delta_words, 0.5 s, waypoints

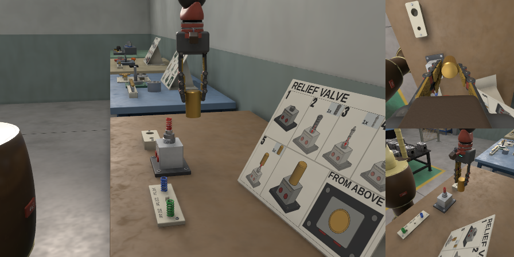R 1 198 1075, 1 100 1, 100 -1 9, 43. Camera 1250, 0 27 96, 100 0 0

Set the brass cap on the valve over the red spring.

R left 63 up 29 near 65 ccw 13 close 9
